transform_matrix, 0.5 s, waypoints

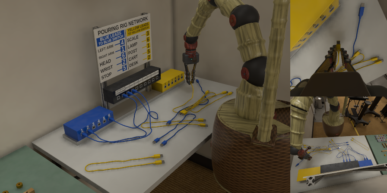R 467 -496 82, 0 0 -100, -81 -58 0, 14. Base. Camera -66 1212 864, 40 -80 -44, -90 -42 -6
matrix: 0.585 -0.811 -0.001 0.467 -0.811 -0.585 -0.004 -0.496 0.002 0.003 -1.000 0.082; gripper: 0.014
base: 0.000 0.000 0.000

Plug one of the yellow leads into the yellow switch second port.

matrix: 0.893 -0.450 -0.001 0.520 -0.450 -0.893 0.000 -0.454 -0.001 0.001 -1.000 0.075; gripper: 0.008
